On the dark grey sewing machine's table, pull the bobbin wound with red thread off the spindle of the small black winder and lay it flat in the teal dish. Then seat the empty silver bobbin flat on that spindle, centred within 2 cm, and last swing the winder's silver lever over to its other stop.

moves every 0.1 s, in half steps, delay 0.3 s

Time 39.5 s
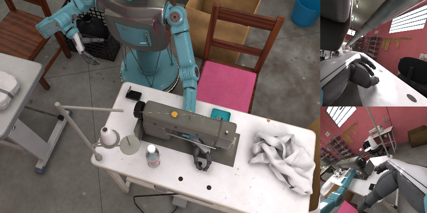C565 R416800466592540497487522403096t515488623i521606624m504606625e332825525 L537862338482544412410530533021t513461623i521419626m503431630e528845460

Lt498501500
Lt498505501
Lt498507501
L500500500499500499500
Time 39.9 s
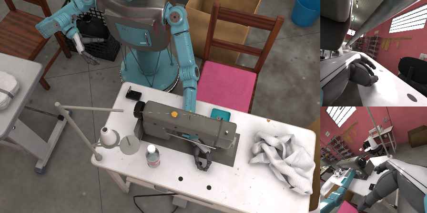C565 R417800466592540497487522403096t515488623i521606624m504606625e332825525 L537862338482544412410530533016t512456622i521419626m503431630e528845460

L500496500497500497500t498507501
L500494500497500494500t499505501
L500494500497500494500t499502501
Lt501498500
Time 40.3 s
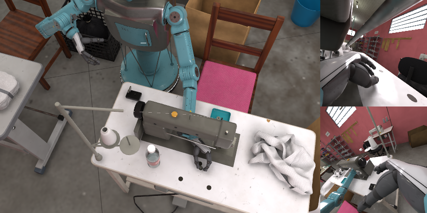C565 R417800466592540497487522403096t515488623i521606624m504606625e332825525 L537862338482543412411531533021t512461623i521419626m503431630e528845460

L499498501499500499500t502497500m501497499
Lt503498500m501496499
Lm501496499
Lm501496499
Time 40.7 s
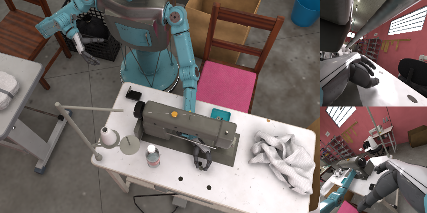C565 R417800466592540497487522403096t515488623i521606624m504606625e332825525 L537861338484543411412534532023t512463624i521419626m503431630e528846461

Lt500506500m500499499
Lm500500499
Lt500506500m500502499
Lt499508500m500502498
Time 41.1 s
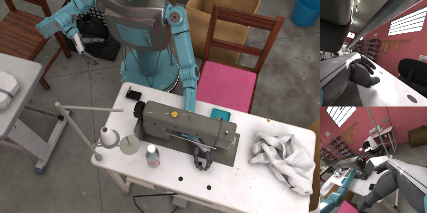C565 R417800466592540497487522403096t515488623i521606624m504606625e332825525 L537861338484542411412534532025t514463624i521419626m504426628e528846461

hold
Lm500502498
hold
hold
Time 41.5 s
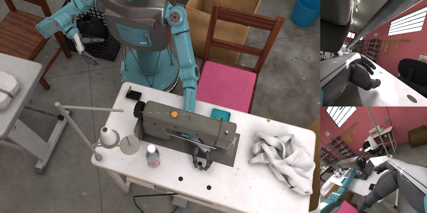C565 R417800466592540497487522403096t515488623i521606624m504606625e332825525 L537861338484542411412534532033t513472624i521419626m504429626e528846461

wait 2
L501504499501496501500
L503506500501494504500
L503508500501492507500
L503510500501492507500
L500508500501494504500
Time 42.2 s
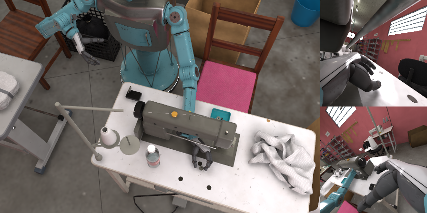C565 R417800466592540497487522403096t515488623i521606624m504606625e332825525 L537861338485543411411534531034t513474624i521419626m504430625e528846460

L500506500501496504500
L500506500t500501501
L500506500
hold
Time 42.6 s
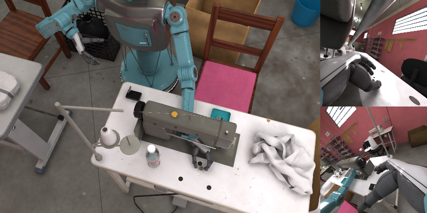C565 R417800466592540497487522403096t515488623i521606624m504606625e332825525 L538863338487543410408529527034t514473624i521419626m504430625e526845460

Lt499503501
Lt498504500
Lt498505500
Lt497506500
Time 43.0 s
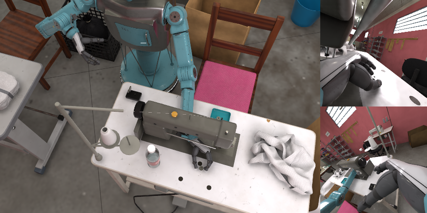C565 R417800466592540497487522403096t515488623i521606624m504606625e332825525 L538863338488543410408528526033t515472624i521419626m504430625e526845459

Lt498492500m500505500
L500504500t497493500
hold
Lt498497500
Lt498497500m500502500
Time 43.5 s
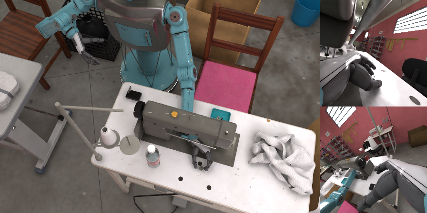C565 R416800466592540497487522403096t515488623i521606624m504606625e332825525 L538863338488543410408528526027t516468624i521419626m504433625e525845459

Lt498497500
Lt498496500m501503500
Lt499496500m501504499
hold
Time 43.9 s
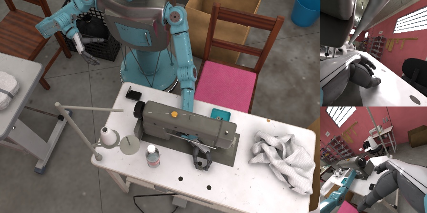C565 R417800466592540497487522403096t515488623i521606624m504606625e332825525 L538863338488543410408528526024t515465625i521419626m504435626e525845459

Lm500505498
hold
Lm499506497
hold
hold
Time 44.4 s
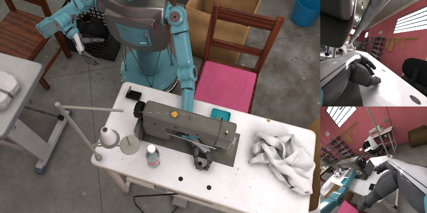C565 R417800466592540497487522403096t515488623i521606624m504606625e332825525 L538863338488543410408528526023t516465625i521419626m505435626e526845459

L500500500
L500498500
L500496500499500499500
L499494501499502496500
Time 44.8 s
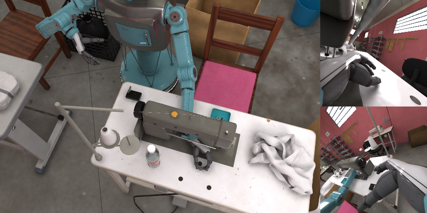C565 R417800466592540497487522403096t515488623i521606624m504606625e332825525 L538863338488543410408528526023t516465626i521419626m504436625e526845459

L497494503499502496500m501499501
L497494503497502497500m502498502
L497496503497502497500m502498502
Lt499496499
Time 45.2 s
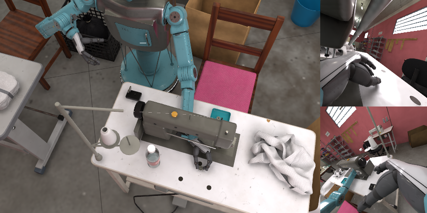C565 R417800466592540497487522403096t515488623i521606624m504606625e332825525 L538863339488543410408530527023t516465626i521419626m503436625e526846460

Lm500503499
L500500500m499505498
hold
L499500504e511500503
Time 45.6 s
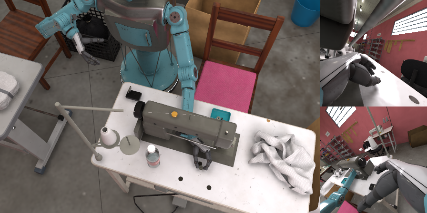C565 R417800466592540497487522403096t515488623i521606624m504606625e332825525 L538862339488542410409532527023t515464625i521419626m505432627e527846461

L496498510500502500500e517508511
L494498517501504499500e516516518
L491498520500504497500e516518521
L490496521499504499500e517518523
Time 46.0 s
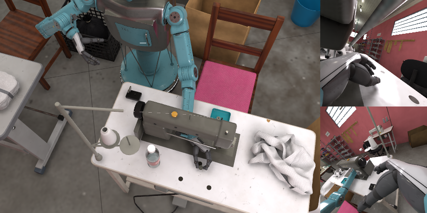C565 R417800466592540497487522403096t515488623i521606624m504606625e332825525 L537862340487541410409532527023t515464625i521419626m504433626e528847462

L490498524499506499500e516518524
L491498525499506499500e518518527
L493496530499506499500
L497496534496508499500
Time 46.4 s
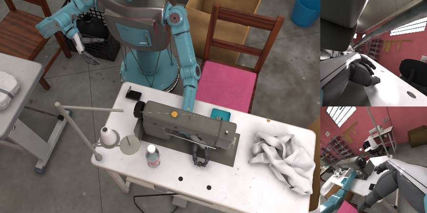C565 R417800466592540497487522403096t515488623i521606624m504606625e332825525 L535861344485542410411533530023t515464625i521419626m504433626e532851467

L503496537496510499500
L508494540496512501500
L508490542496514501500
L507488547496512501500
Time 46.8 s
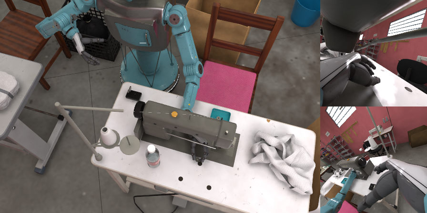C565 R417800466592539497487522403096t515488623i521606624m504606625e332825525 L534860351481540410413535534023t515464625i521419626m504433626e538855474

L507484552497508503500
L510484558496504504500e547500550
L515482561494502506500e544500552
L518484564494502506500
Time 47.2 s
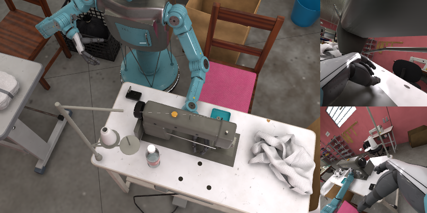C565 R417800466592539497487522403096t515488623i521606624m504606625e332825525 L535858359474538411415535540023t515464625i521419626m504433626e545856481

L524486567493502507500
L525486574494506506500
L518486586497514503500e556478585
L505484591500522500500e565460588
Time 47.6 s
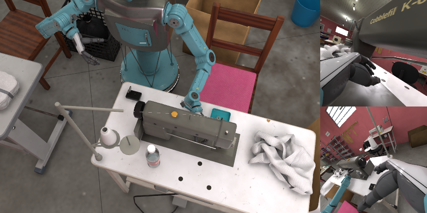C565 R417800466592539497487522403096t515488623i521606624m504606625e332825525 L537855372470534411415533541023t515464625i521419626m504433626e554857493

L493486586503530497500e563448584
L484488575503536497500e555444569
L479492561503538497500
L476494547503536497500
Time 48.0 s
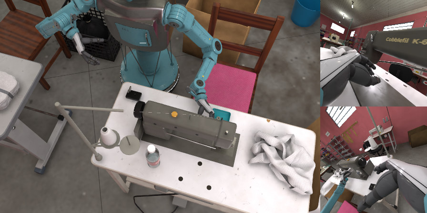C565 R417800466592539497487522403096t515488623i521606624m504606625e332825525 L540851392459531414420532550023t515464625i521419626m504433626e568849515

L473494538503536497500
L472496534503538497500
L469498531504538496500
L463498531504536496500
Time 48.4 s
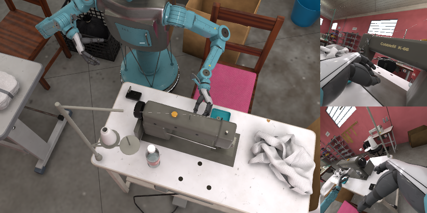C565 R417800466592539497487522403096t515488623i521606624m504606625e332825525 L535849404441534427434532568023t515464625i521419626m504434626e574841522

L458498531503536497500
L446498534503536497500
L433500535503536497500
L421500537503534497500
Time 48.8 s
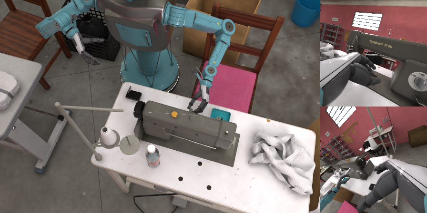C565 R417800466592539497487522403096t515488623i521606624m504606625e332825525 L528849411425538446456532584023t515464625i521419626m504434626e579832524

L411502538503530497500
L405502538503526497500
L404504537501520499500
L402504535501516499500
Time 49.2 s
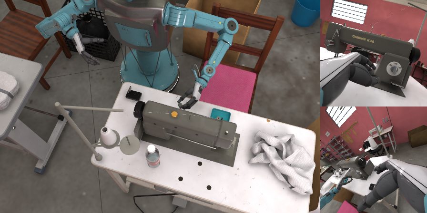C565 R417800466592540497487522403096t515488623i521606624m504606625e332825525 L511849421414541470482530594023t515464625i521419626m504434626e582826518

L401504534501514499500
L401504531501512499500e486508435
L401504531501512499500
L408506529501510499500
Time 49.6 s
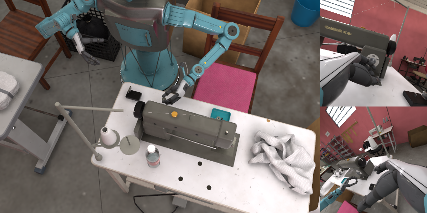C565 R417800466592540497487522403096t515488623i521606624m504606625e332825524 L490850429411542483496529596023t515464625i521419626m504434626e581827509

L415512525501508499500
L429514520
L442512515500502500500
L456510513
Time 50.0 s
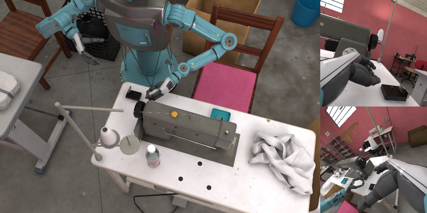C565 R417800466592540497487522403096t515488623i521606624m504606625e332825525 L472851435410543490503529596023t515464625i521419626m504434626e578830498

L467508507
L480506503
L492504503
hold
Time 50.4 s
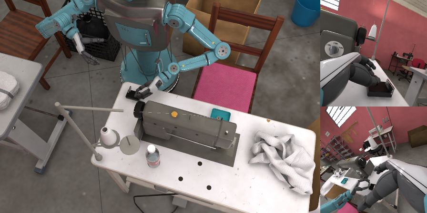C565 R417800466592540497487522403096t515488623i521606624m504606625e332825525 L458854438410543492505528596023t515464625i521419626m504434626e569841492

L500500500
hold
hold
L500502500
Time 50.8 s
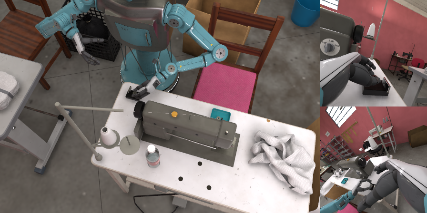C565 R417800466592540497487522403096t515488623i521606624m504606625e332825525 L456854439410543492505528596023t515464625i521419626m504434626e568842492

L501506499
L501508499
L500506500
L500504500
L500506500
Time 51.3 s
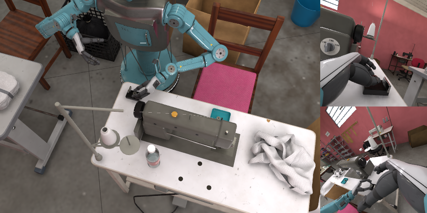C565 R417800466592540497487522403096t515488623i521606624m504606625e332825525 L456855438410543492505528596023t515464625i521419626m504434626e568843492

hold
hold
L500502500
hold
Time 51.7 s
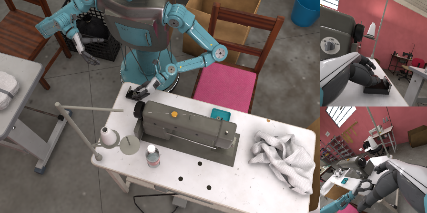C565 R417800466592540497487522403096t515488623i521606624m504606625e332825525 L456856438410543492505529596023t515464625i521419626m504434626e568843493

hold
L501502501
hold
L499502501
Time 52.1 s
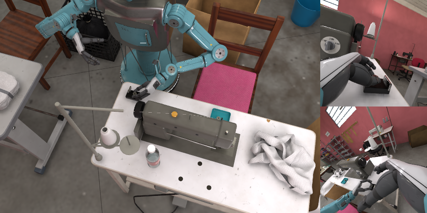C565 R417800466592540497487522403096t515488623i521606624m504606625e332825525 L456856438410543492505528596023t515464625i521419626m504434626e568843493

hold
hold
hold
L501504499
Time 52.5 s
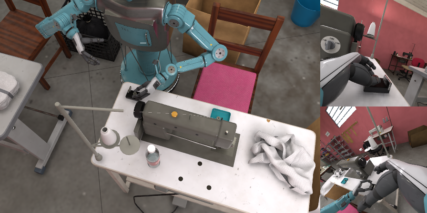C565 R417800466592540497487522403096t515488623i521606624m504606625e332825525 L456857439410543492505528596023t515464625i521419626m504434626e567844493

L501508499
L501508499
L500506500
L500506500
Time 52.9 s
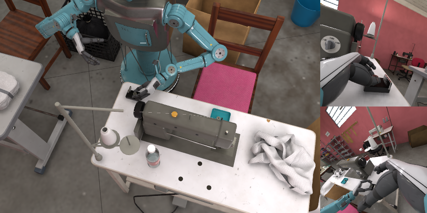C565 R417800466592540497487522403096t515488623i521606624m504606625e332825525 L456857439410543492505528596023t515464625i521419626m504434626e567844493

L500506500
Lm500503498
hold
Lm500504498
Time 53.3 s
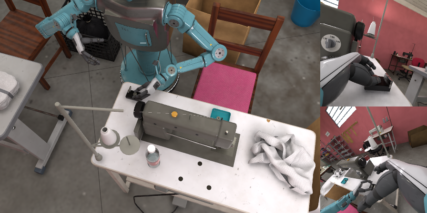C565 R417800466592540497487522403096t515488623i521606624m504606625e332825525 L456858439410543492505529596022t516464625i521419626m504434626e567845494

Lm500506498
Lm500507498
hold
hold
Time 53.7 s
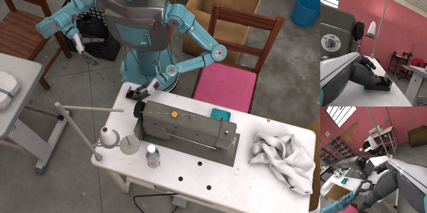C565 R417800466592540497487522403096t515488623i521606624m504606625e332825525 L456859439410543492505529596022t516463625i521419626m504434625e567845495

L500504500t499504499m500496499
Lt500502499
Lt500503499m501496499
Lt500505499m501495500
L500502500t500508500m501494501
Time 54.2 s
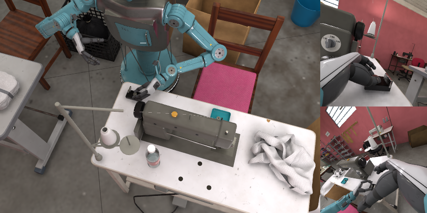C565 R417800466592540497487522403096t515488623i521606624m504606625e332825525 L456859439410543492505529596023t516464625i521419626m504434625e567845495

Lt499512501m500493501
Lt499513501m499494501
Lt498509501m499497500
Lt498504501m499499500
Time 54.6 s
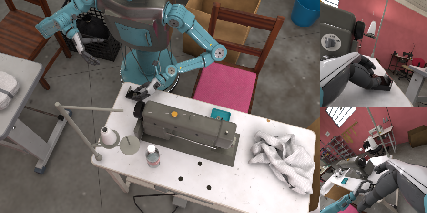C565 R417800466592540497487522403096t515488623i521606624m504606625e332825525 L456859439410543492505528596029t518467623i521419626m505427625e567845495

L500502500t498497500
Lt498494500
hold
Lt498495500
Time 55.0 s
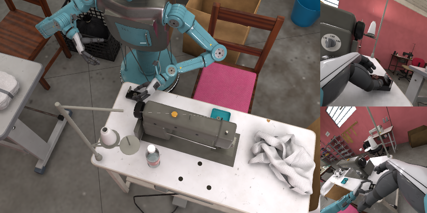C565 R417800466592540497487522403096t515488623i521606624m504606625e332825525 L456859439410543492505528596038t519473624i521419626m504422625e567845494

L499498501t499496500
L497492503
L494488506t498503501e503492489
L491488508t496505501m500499500
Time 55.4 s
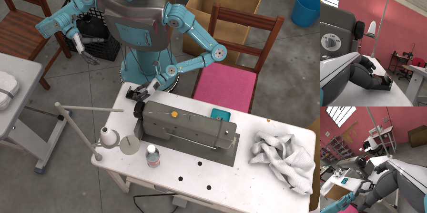C565 R417800466592540497487522403096t515488623i521606624m504606625e332825525 L456859439410543492505528596032t519467624i521419626m504422625e567845495

L489490508t496504500
L486494511
L489496508
L494498503t499500500
